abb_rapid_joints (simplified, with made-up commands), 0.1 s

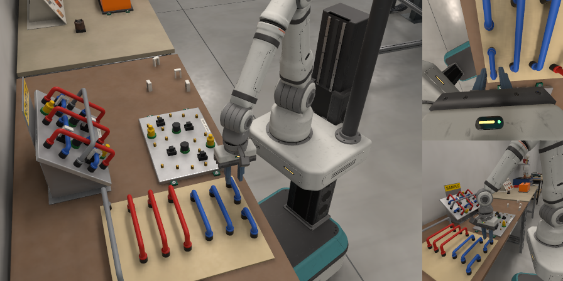R joints -17 10 131 0 39 -53, 410 106 68, -1 0 -100, 94 -34 -1, 27. Torso joints 453. Base. Camera 1025 783 978, -47 -60 -64, -79 62 0
MoveAbsJ [-16.9,9.8,131.2,-0.1,39.5,-53.0], v10, fine, tool0;
g_MoveTo 26.7;
Set_torso [452.8];
Set_base [0.0,0.0,0.0];

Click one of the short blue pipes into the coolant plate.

MoveAbsJ [-16.7,11.2,132.2,0.4,36.7,-53.6], v60, fine, tool0;
